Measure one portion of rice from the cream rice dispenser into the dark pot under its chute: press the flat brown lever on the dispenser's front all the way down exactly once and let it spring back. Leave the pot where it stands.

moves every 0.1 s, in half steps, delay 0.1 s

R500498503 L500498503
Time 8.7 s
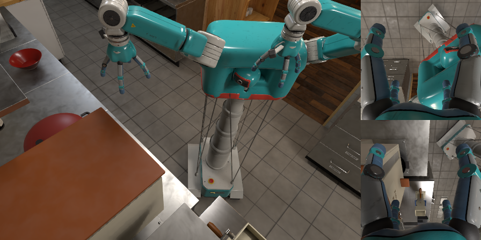C553 R459633398500600500600500499126t500427623i572500623m500572623r428500623e523613406 L584631406500600500400500502126t500573623i573500623m500427623r427500623e652601413

Rt500506503i497500501m500497501r503500501
Rt500526508i483500506m500483506r517500506
Rt500554507i465500509m500465509r535500509
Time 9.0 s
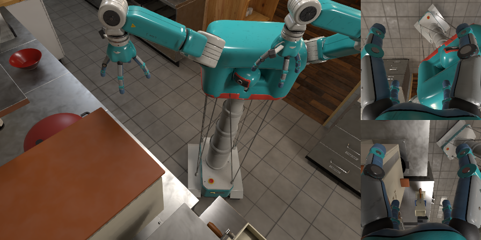C553 R459633398500600500600500499126t500431625i571500624m500571624r429500624e523613406 L584631406500600500400500502126t500573623i573500623m500427623r427500623e652601413

Rt500574494i454500507m500454507r546500507
Rt500571480i458500502m500458502r542500502
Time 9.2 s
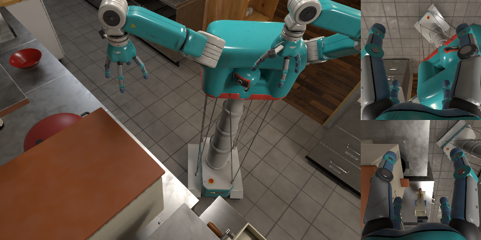C553 R459633398500600500600500499076t500464632i553500630m500553630r447500630e523613406 L584631406500600500400500502126t500573623i573500623m500427623r427500623e652601413

Ri472500499m500472499r528500499
Ri490500499m500490499r510500499
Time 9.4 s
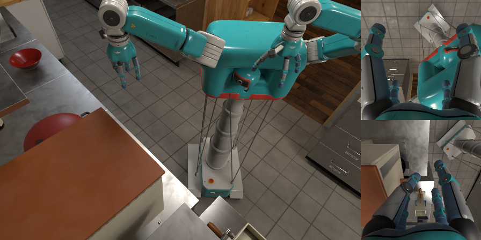C553 R459633398500600500600500499017t500501625i532500632m500532632r468500632e523613406 L584631406500600500400500502126t500573623i573500623m500427623r427500623e652601413

Ri498500499m500498499r502500499
Rt500500499i496500493m500493492r504500493
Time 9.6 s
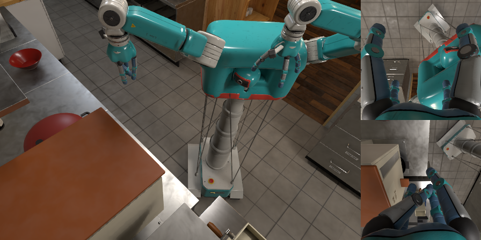C553 R459633398500600500600500499000t500518615i521500631m500524632r479500631e523613406 L584631406500600500400500502126t500573623i573500623m500427623r427500623e652601413

Rt500489507i494500479m500488477r506500479
Rt500485507i499500465m500494465r501500465
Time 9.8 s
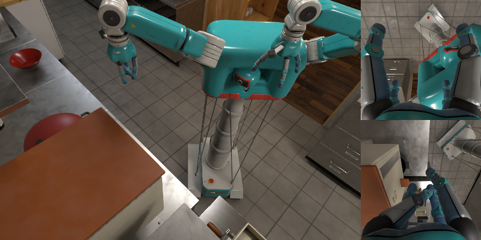C553 R459633398500600500600500499000t500518615i517500628m500521629r483500628e523613406 L584631406500600500400500502126t500573623i573500623m500427623r427500623e652601413

Rt500484508i505500469m500497467r495500469
Ri508500480m500496475r492500480
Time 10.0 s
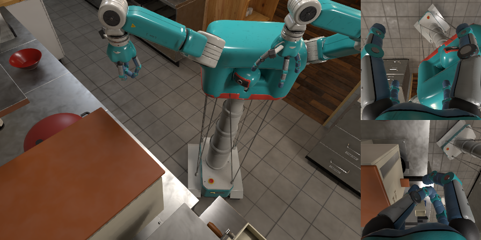C553 R459633398500600500600500499000t500516616i512500612m500523619r488500612e523613406 L584631406500600500400500502126t500573623i573500623m500427623r427500623e652601413

Rt500494502i503500491m500502488r497500491
Rt500496501i503500496m500503495r497500496
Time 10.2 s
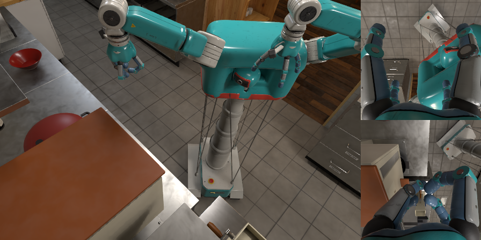C553 R459633398500600500600500499001t500503622i518500593m500517595r482500593e523613406 L584631406500600500400500502126t500573623i573500623m500427623r427500623e652601413

Rt500498501
hold
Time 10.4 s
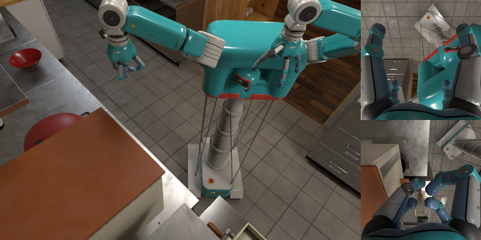C553 R459633398500600500600500499006t500500623i519500591m500520591r481500591e523613406 L584631406500600500400500502126t500573623i573500623m500427623r427500623e652601413

R500496503
R498496504501500502500
R494496505501500504500
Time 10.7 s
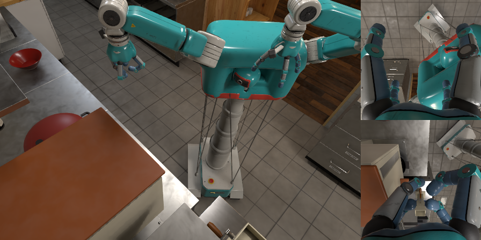C553 R459633398500600500600500499006t500500623i520500591m500520591r480500591e523613406 L584631406500600500400500502126t500573623i573500623m500427623r427500623e652601413

R492496507502500506500
R491494508504500507500e498514491
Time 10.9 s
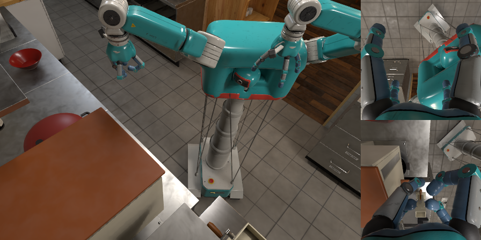C553 R458633398498600501600502499006t500500623i520500591m500520591r480500591e523613406 L584631406500600500400500502126t500573623i573500623m500427623r427500623e652601413

R489492509505500509500e495518488
R489492509506500510500e495518488
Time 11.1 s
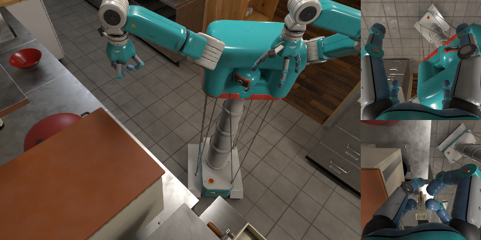C553 R457632399494600503600506499006t500500623i520500591m500520591r480500591e523615405 L584631406500600500400500502126t500573623i573500623m500427623r427500623e652601413

R489490512508500512500e497516490
R488490513509500513500e495518488
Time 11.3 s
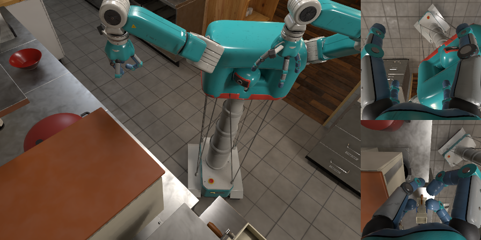C553 R456632400490599506599510499006t500500623i520500591m500520591r480500591e522617403 L584631406500600500400500502126t500573623i573500623m500427623r427500623e652601413

R486488515510500515500e495520488
R486486515512500516500e493524485
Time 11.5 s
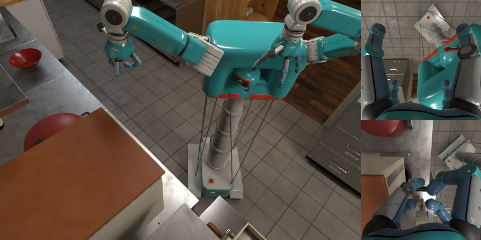C553 R454631401486599508599514499006t500500623i520500591m500520591r480500591e522618403 L584631406500600500400500502126t500573623i573500623m500427623r427500623e652601413

R486484515513500515500e493526485
R488482513514500517500e493528485
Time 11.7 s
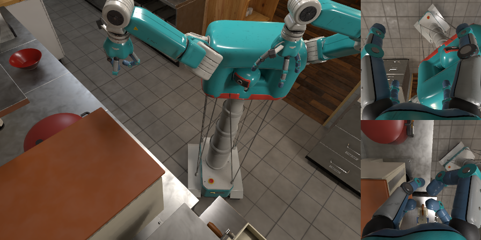C553 R453629403479597514598521500006t500500623i520500591m500520591r480500591e521621401 L584631406500600500400500502126t500573623i573500623m500427623r427500623e652600413

R489480515517500520500e493530485
R490478516518500521500e495534485
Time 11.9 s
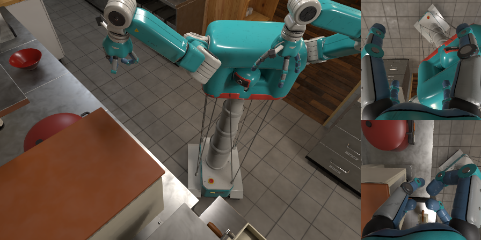C553 R451628404474595518597526501006t500500623i520500591m500520591r480500591e520623400 L584631406500600500400500502126t500573623i573500623m500427623r427500623e652600413

R493474514520498523500e491536484
R496472511522498523500e491540484
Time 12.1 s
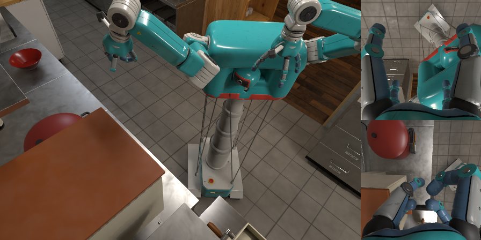C553 R450625406465590527593536505006t500500623i520500591m500520591r480500591e519628398 L584631406500600500400500502126t500573623i573500623m500427623r427500623e652601413

R499472508525498523500e493542485
R502470506527496525500e493544485
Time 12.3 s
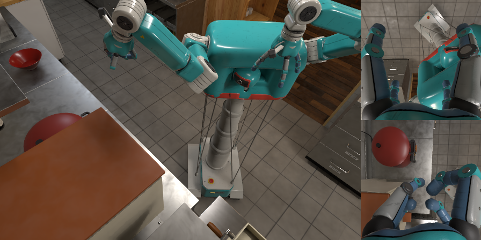C553 R450622407459585533591541508006t500500623i520500591m500520591r480500591e519631397 L584631406500600500400500502126t500573623i573500623m500427623r427500623e652600413

R508468503529496525500e490548485
R513468500529498525500e488550486
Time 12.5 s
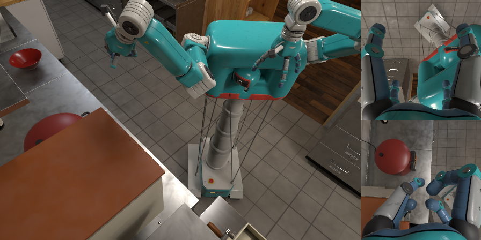C553 R450619407451577540587548514006t500500623i520500591m500520591r480500591e518635395 L584631406500600500400500502126t500573623i573500623m500427623r427500623e652601413

R517468496532498525500e491556489
R523468490536498527500e491554489
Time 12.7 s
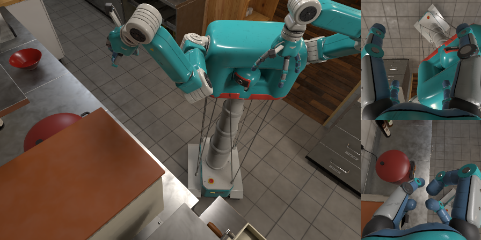C553 R452615407442564550580555523006t500500623i520500591m500520591r480500591e516643393 L584631406500600500400500502126t500573623i573500623m500427623r427500623e652600413

R531470484539498527500e491562492
R537472479541496526500e490566495
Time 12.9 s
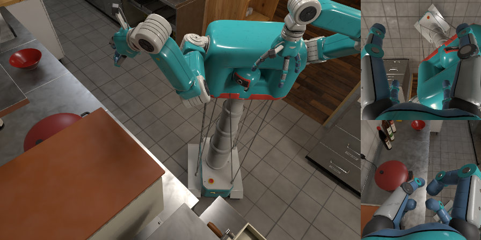C553 R455611405436550558575559532006t500500623i520500591m500520591r480500591e515649392 L584631406500600500400500502126t500573623i573500623m500427623r427500623e652601413

R543478473543498526500e488564495
R551482467546498526500e490566498
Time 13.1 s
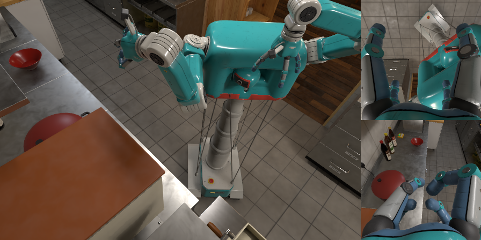C553 R460609402431534564569559542006t500500623i520500591m500520591r480500591e514656392 L584631406500600500400500502126t500573623i573500623m500427623r427500623e652601413

R558490458549498526500e489572502
R565498452549500526500e487574506 L501498502
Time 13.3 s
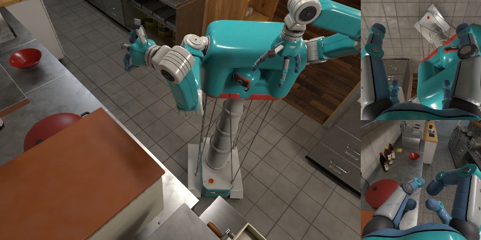C553 R466607397428515568563557554006t500500623i520500591m500520591r480500591e513664392 L584631406500600500400500502126t500573623i573500623m500427623r427500623e652601413

R569504451546502529500e484570509
R563500466533502535500e471556509
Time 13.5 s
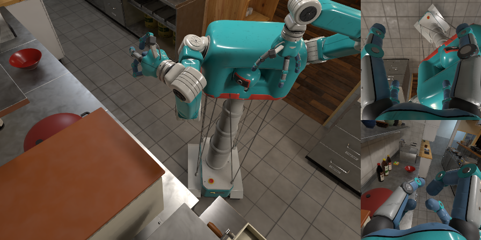C553 R473607391428495569557552563006t500500623i520500591m500520591r480500591e512671393 L584631406500600500400500502126t500573623i573500623m500427623r427500623e652601413

R547482496502502546500e451530511
R531466524474498559500e433500508
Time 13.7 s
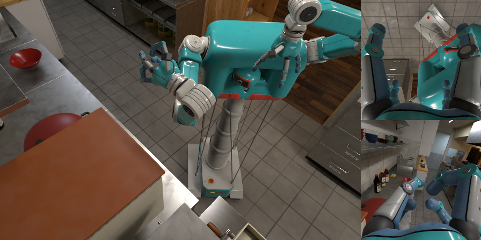C553 R479606390430481569548559565006t500500623i520500591m500520591r480500591e507675394 L584631406500600500400500502126t500573623i573500623m500427623r427500623e652601413

R526460536462494567500e423488511
R527464535463490571500e418482515
